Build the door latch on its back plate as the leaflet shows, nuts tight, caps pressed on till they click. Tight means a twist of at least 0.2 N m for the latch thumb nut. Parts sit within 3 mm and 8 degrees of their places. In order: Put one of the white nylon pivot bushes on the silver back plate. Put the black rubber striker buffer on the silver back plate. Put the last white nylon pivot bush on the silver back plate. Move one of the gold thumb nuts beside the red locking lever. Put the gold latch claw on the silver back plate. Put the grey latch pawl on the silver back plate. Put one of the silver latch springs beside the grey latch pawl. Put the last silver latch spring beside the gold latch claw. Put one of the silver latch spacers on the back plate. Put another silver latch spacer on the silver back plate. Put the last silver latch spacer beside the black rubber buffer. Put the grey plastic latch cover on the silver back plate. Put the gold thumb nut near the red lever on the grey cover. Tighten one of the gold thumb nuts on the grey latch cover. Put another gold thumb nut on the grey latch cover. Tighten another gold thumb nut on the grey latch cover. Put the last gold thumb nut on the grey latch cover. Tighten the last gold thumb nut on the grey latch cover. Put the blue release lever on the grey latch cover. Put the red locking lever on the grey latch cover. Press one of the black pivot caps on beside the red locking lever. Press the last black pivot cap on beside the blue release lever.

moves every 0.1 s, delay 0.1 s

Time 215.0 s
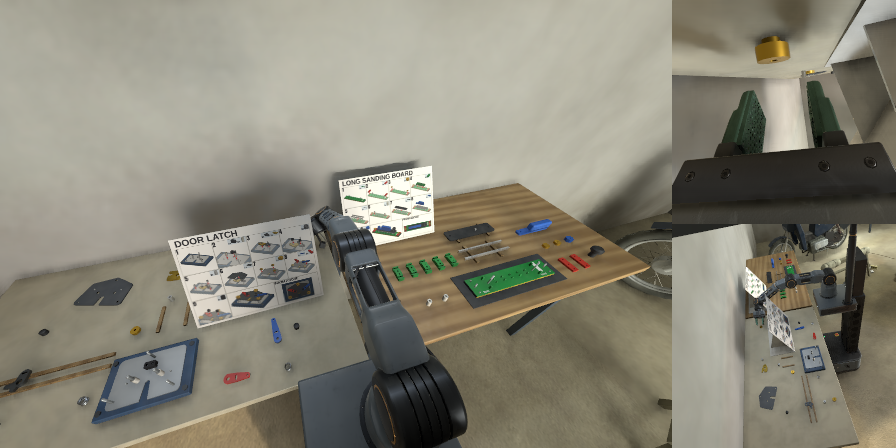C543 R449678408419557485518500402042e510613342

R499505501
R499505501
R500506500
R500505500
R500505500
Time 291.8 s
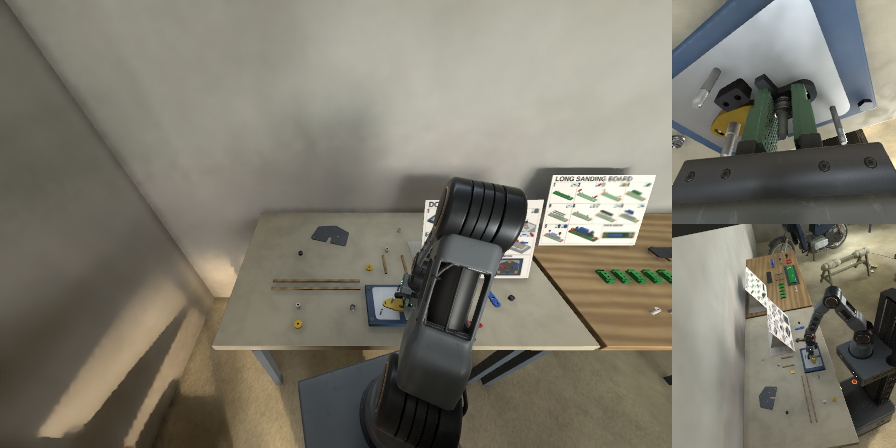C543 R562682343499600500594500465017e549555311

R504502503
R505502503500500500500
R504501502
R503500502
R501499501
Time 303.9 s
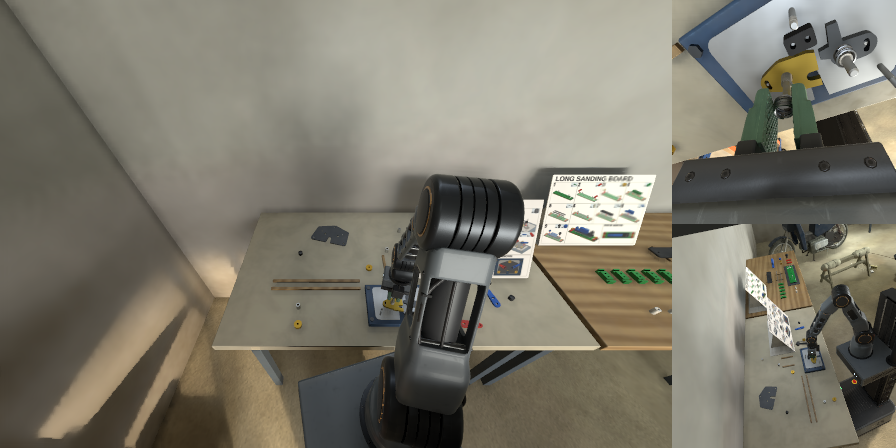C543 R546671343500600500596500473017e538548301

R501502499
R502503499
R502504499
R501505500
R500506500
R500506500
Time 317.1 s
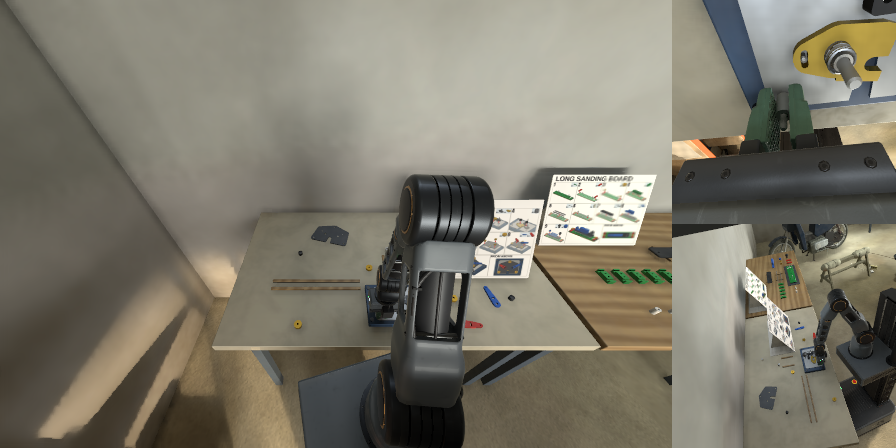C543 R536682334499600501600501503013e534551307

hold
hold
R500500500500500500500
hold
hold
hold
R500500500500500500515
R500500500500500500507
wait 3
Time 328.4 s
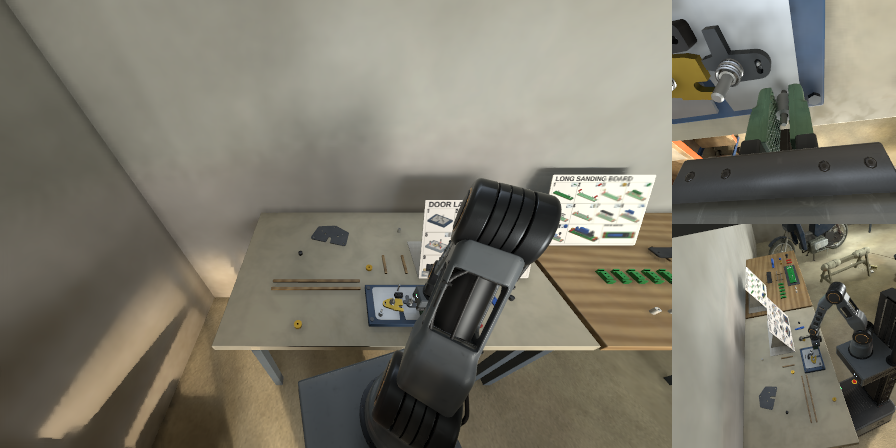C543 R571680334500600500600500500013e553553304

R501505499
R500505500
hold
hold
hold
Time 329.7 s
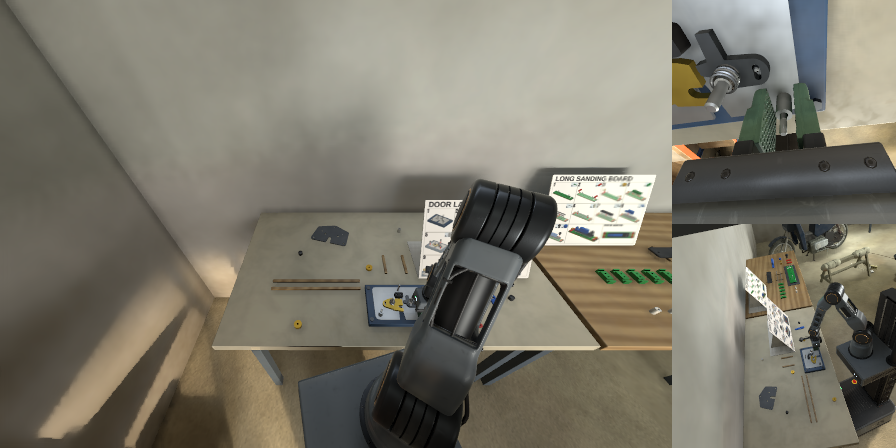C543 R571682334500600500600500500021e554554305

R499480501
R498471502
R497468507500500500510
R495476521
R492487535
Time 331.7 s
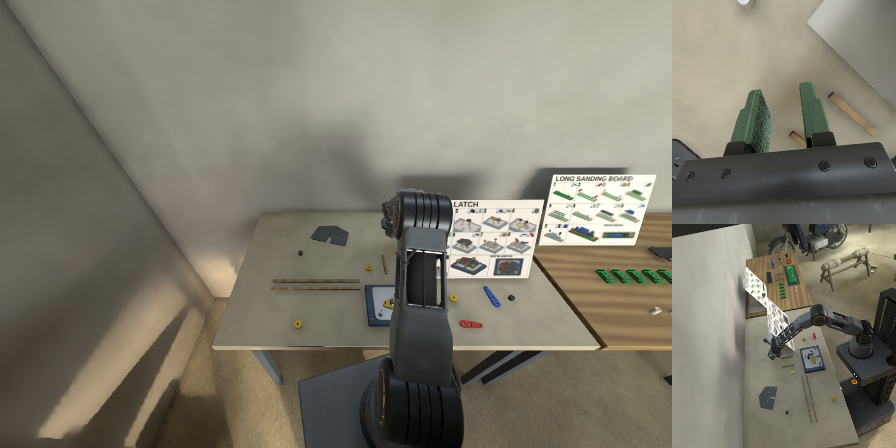C543 R563673418526592529574500433031e541582335

R519511541501501499500
R515512532
R511512521
R507510511
R503508505501500500500
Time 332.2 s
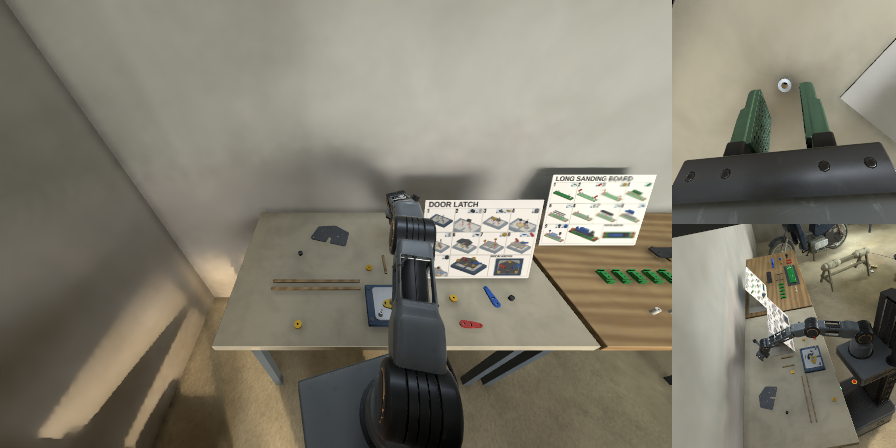C543 R571679435528591529573500431031e544604343

R501504502
hold
hold
hold
R501502500
R502504500
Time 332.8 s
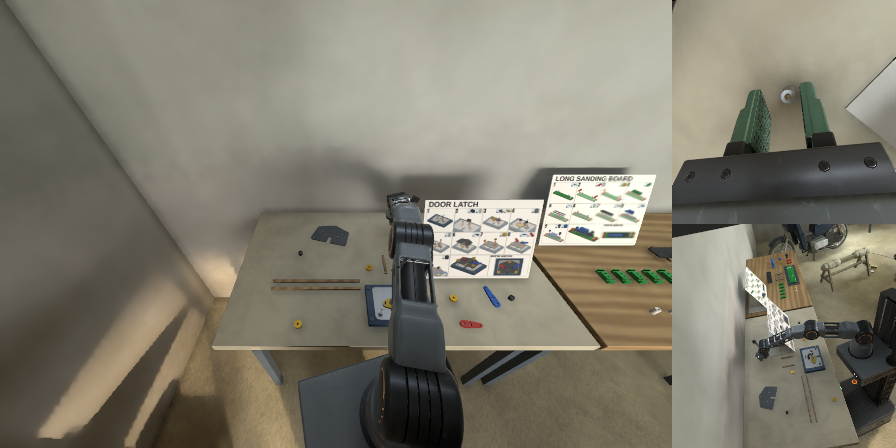C543 R571680436528591530573500431031e544605343

R502506499
R502506499
R501506499
R501506500
R500506500
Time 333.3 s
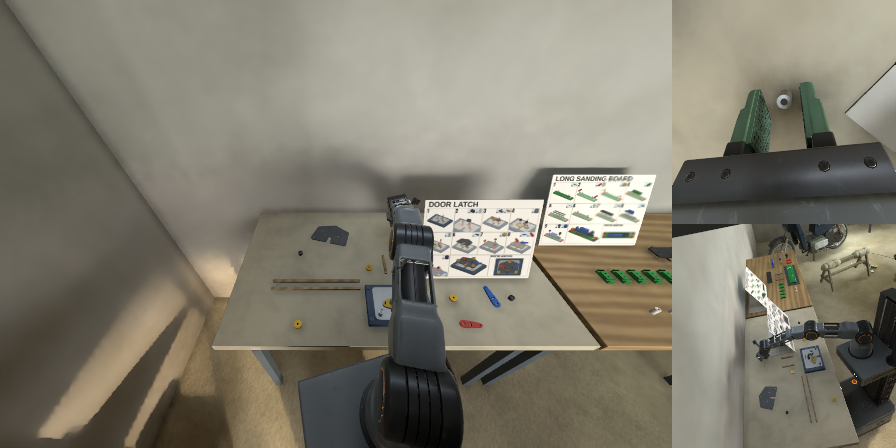C543 R572683436528591530573500431031e545608343

R500505500
R500505500
R500506500
R500505500
hold
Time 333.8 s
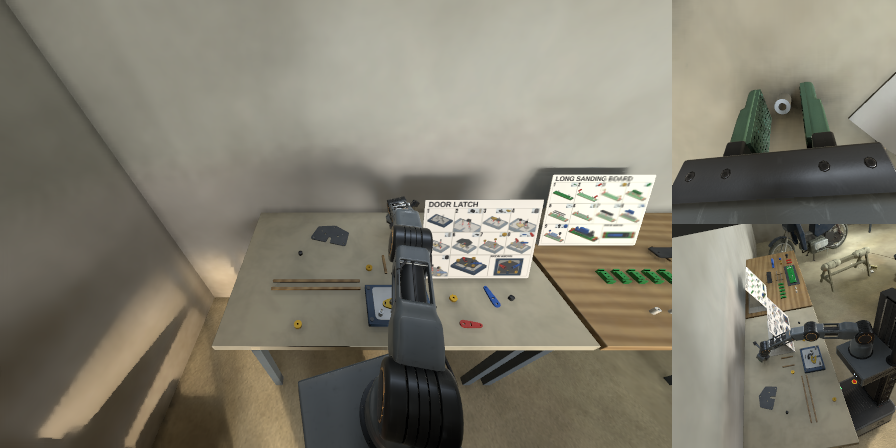C543 R572687436528591530573500431031e545610343

hold
R500500500500500500470
hold
hold
hold
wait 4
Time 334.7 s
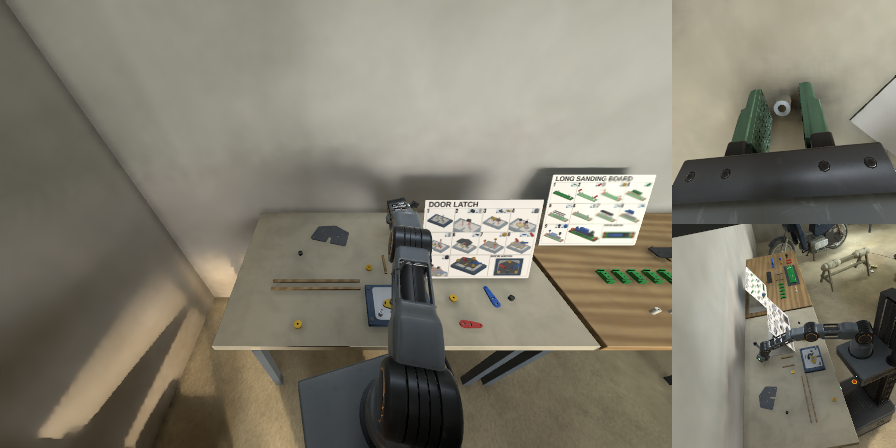C543 R572687436528591530573500431020e545610343

hold
hold
hold
hold
R500490500
R499480499
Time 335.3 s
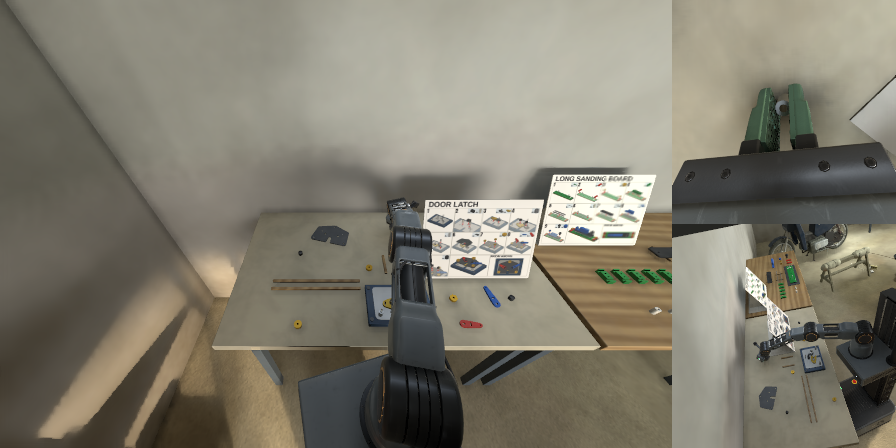C543 R572685436528591530573500431013e545609343

R495475490500502500500
R490475478500506500500
R485478466500515500500
R482483458499525500500
R481488456499533500500
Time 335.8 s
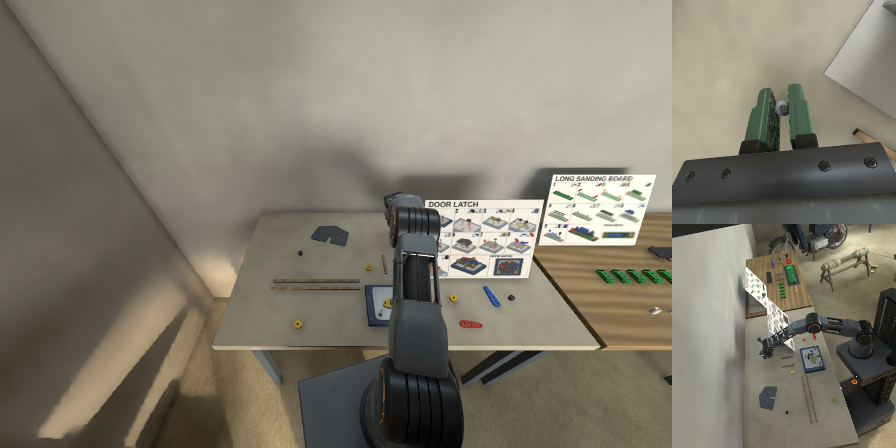C543 R566673422534591524556501417013e540586338

R483490455499538500500
R484491453499542500500
R484492451499544500500
R486495450499545500500
R489497450499545500500
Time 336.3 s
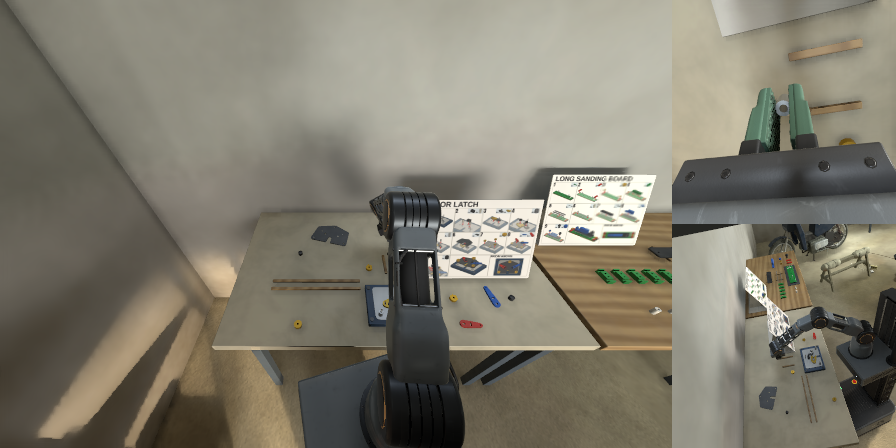C543 R558669396540591493481501402013e535573331

R491499450500544500500
R493499451500541500500
R496498451499537500500
R499498452499532501500
R500499456499522501500
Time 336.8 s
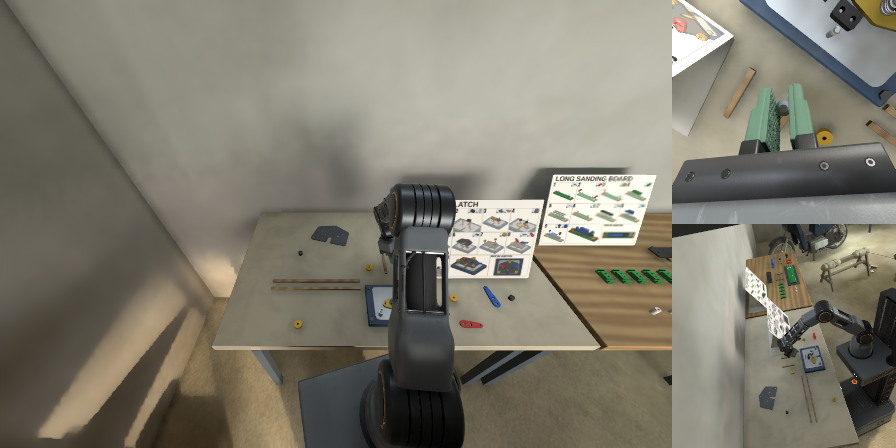C543 R555668369525591468421501439013e537564323

R500500463499513500500
R499502473
R499503483500502500500
R499504491
R500504496
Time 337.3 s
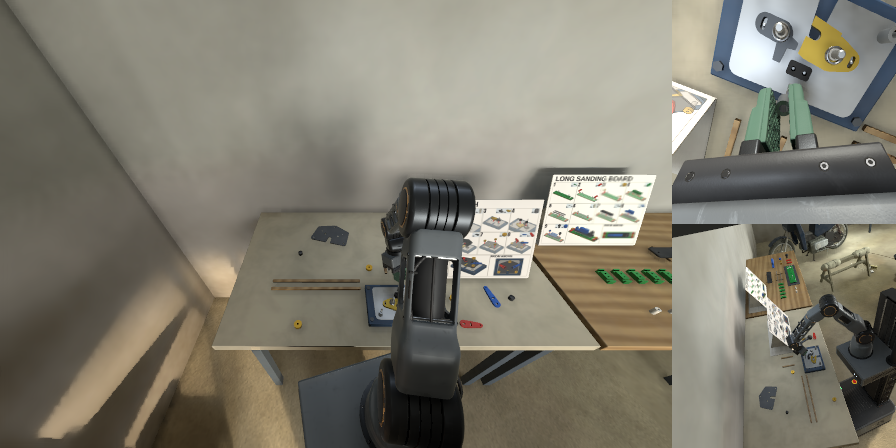C543 R554669356521591465414501449013e537559318

hold
hold
hold
R499501500
R499503499
R499505498
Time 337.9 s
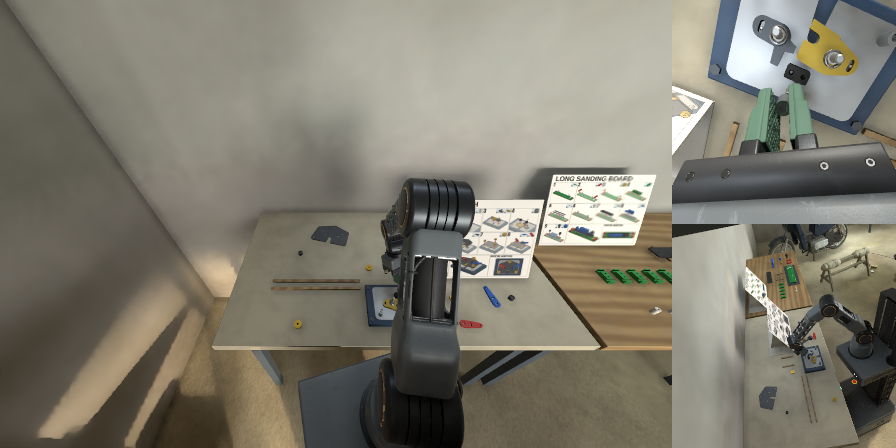C543 R554670356521591465414501449013e537560318

R499506499
R500506500
R500506500
R500505500
R500505499
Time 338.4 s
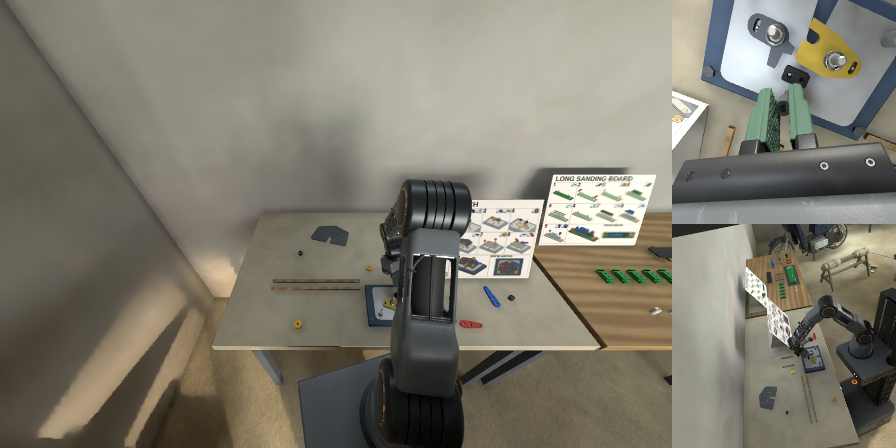C543 R554673355521591465414501449013e537561320

R500506499
R500506499
R500506499
R500508499
R500500501
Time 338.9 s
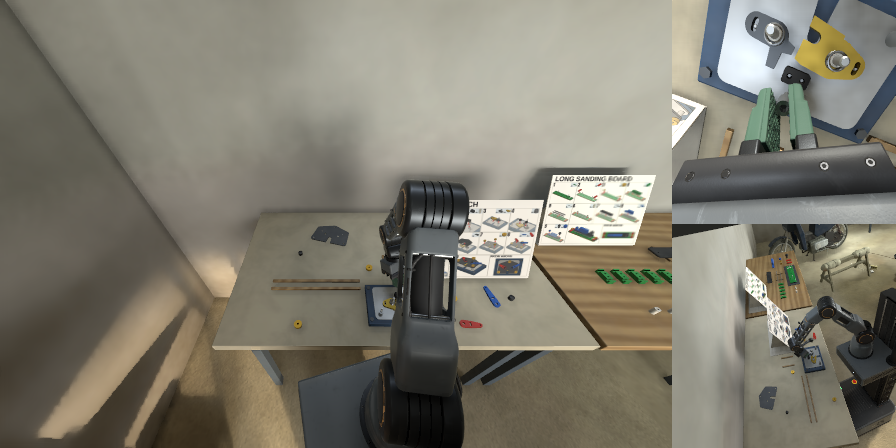C543 R554676355522591466414501449013e538563322

R500495500
hold
R500500500
hold
hold
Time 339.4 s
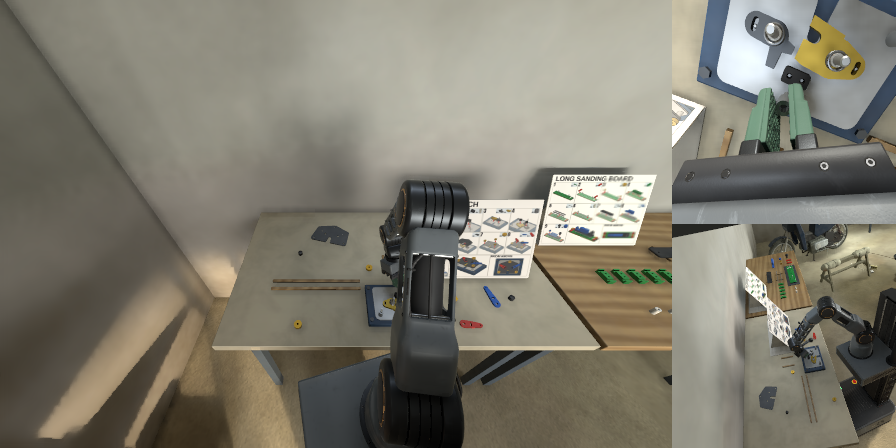C543 R554674355521591465414501449013e538562321

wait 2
R500501500
R500503500
R500505500
R500506500
R501506500
R501505500
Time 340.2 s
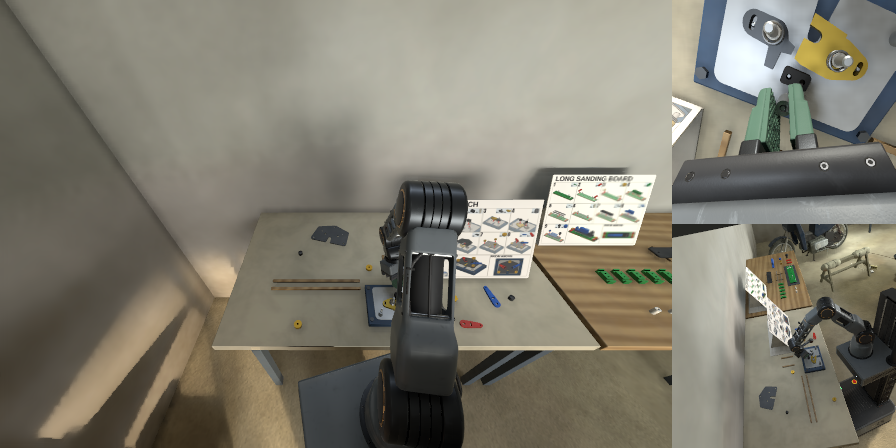C543 R554677355521591465414501449013e538563322

R500505500
R500506500
R500506500
R501506500
R501506500
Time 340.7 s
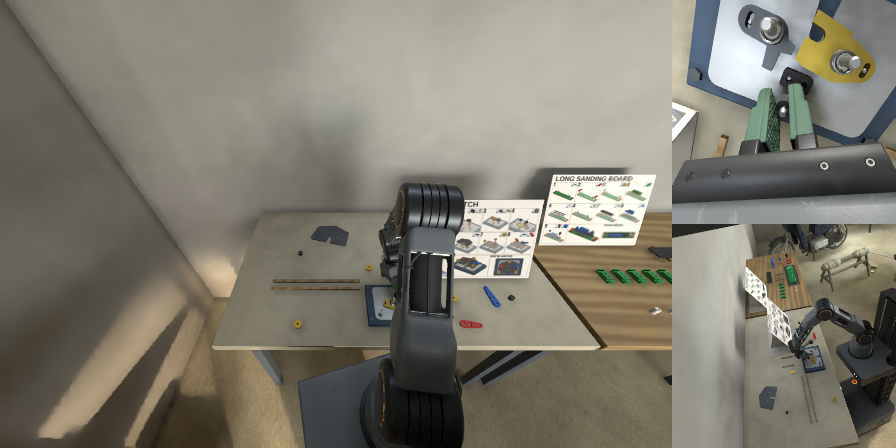C543 R554680355521591465414500449013e538565324

R500504500
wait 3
R500501500500500500514
R500501500500500500507
hold
hold
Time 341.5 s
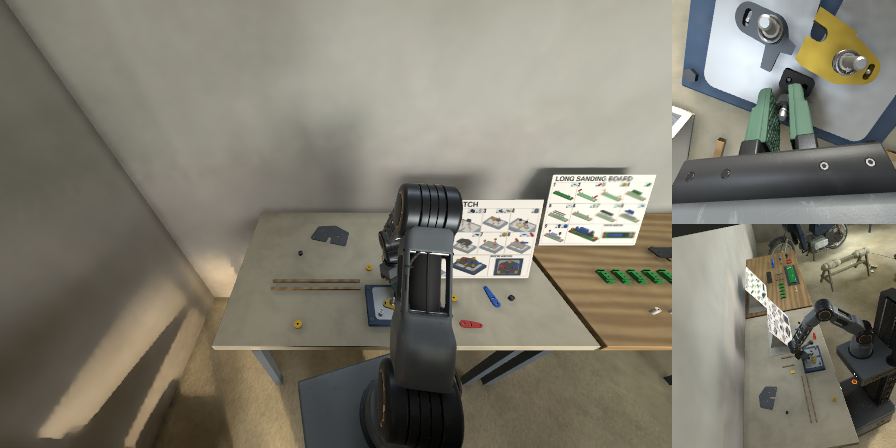C543 R554681356521591465414500449013e538566325

R500501499
hold
R500499499
R500489499
R498479501503500502500
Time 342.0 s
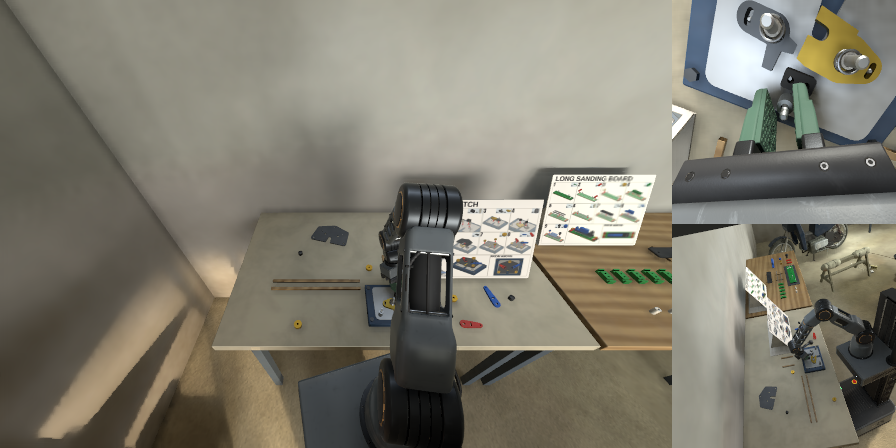C543 R554680355521591465414500449020e538565324

R495472505509499506500
R491472511513495510540
R483480522515484513540
R475490531515473515540
R472497534512466513540
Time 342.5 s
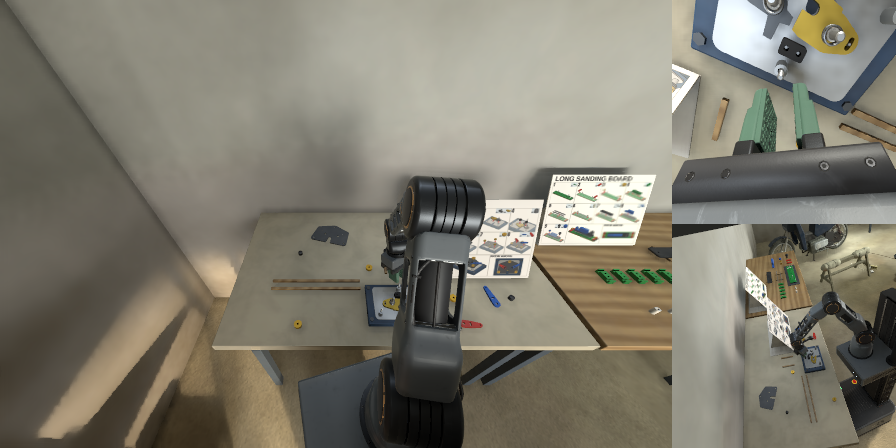C543 R548668363509599487425498434020e537555313

R473500534509463509540
R473503531505463505540
R472503528502462502539
R473503528500462500500
R475502529500462500500
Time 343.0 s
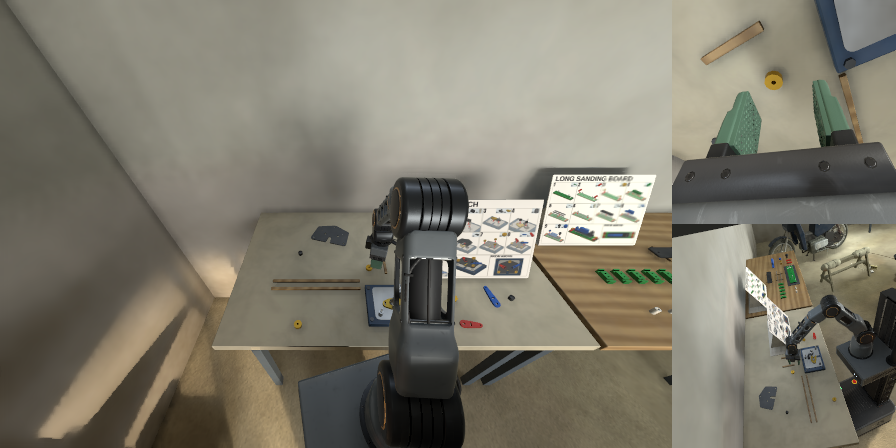C543 R533668380500600500485500401060e532560320

R476502529500462500500
R475501528500463500500
R474501528500463501500
R474502530500462501500
R475503531501462500500
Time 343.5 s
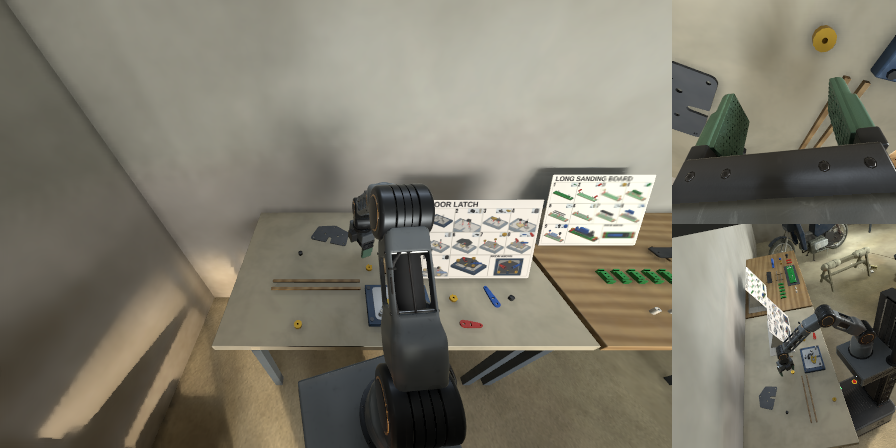C543 R519669396500600500555500416077e525570329

R475502531501463500500
R476501530500463500500
R476501529500465500500
R478501526500474501500
R482500522501484501500
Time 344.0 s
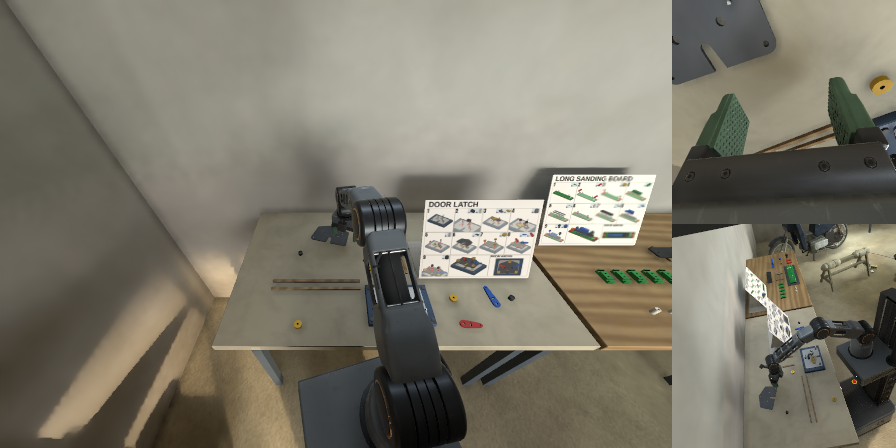C543 R506670412500600500595500470077e519586337

R488500515501492500500
R493500508
R496499503
hold
R500500500
